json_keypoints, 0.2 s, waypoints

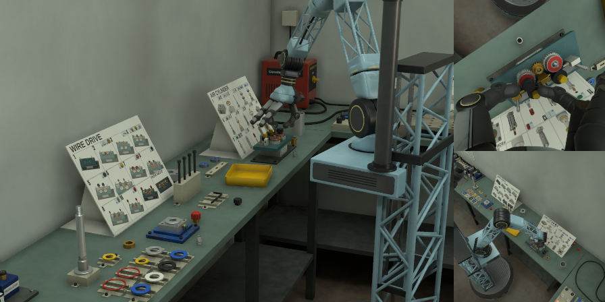R 563 -236 111, 7 18 -98, 34 92 19, 31, tips 0 -29 158, 30 124 157, 0 26 160, -30 123 159. Base. Camera -812 2098 809, 55 -78 -28, -82 -57 -1
{"arm": {"points": [554.6, -257.3, 229.2, 554.6, -259.1, 106.5, 572.1, -212.3, 116.4], "thumb": [0.0, -28.6, 158.2], "index": [30.3, 124.1, 157.2], "middle": [0.0, 25.5, 159.8], "ring": [-30.3, 122.5, 159.0]}, "base": [0.0, 0.0, 0.000]}

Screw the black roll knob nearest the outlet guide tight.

{"arm": {"points": [564.9, -256.9, 227.3, 565.8, -260.2, 104.6, 561.0, -210.0, 114.0], "thumb": [0.0, -29.3, 158.3], "index": [30.3, 124.4, 156.9], "middle": [0.0, 25.6, 159.5], "ring": [-30.3, 126.0, 155.5]}, "base": [0.0, -0.1, 0.000]}
